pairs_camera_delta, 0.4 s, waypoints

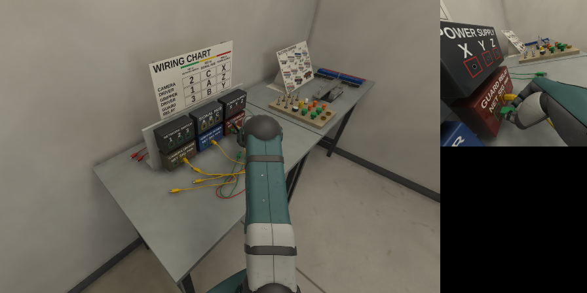R 77 -80 1095, -55 3 83, 77 -37 52, 0, tips 15 38 123, 16 55 125, 7 45 63. Base. Head -29 41. Camera 708, 0 -75 -66

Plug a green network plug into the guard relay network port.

position x=-6 y=-3 z=+1 rotation rx=+0.3 ry=-0.4 rz=-0.1 thumb thumb_x=+8 thumb_y=+35 thumb_z=-19 index index_x=+8 index_y=-35 index_z=-22 middle middle_x=+0 middle_y=+0 middle_z=+0 | head pan=+0.1 tilt=+0.0
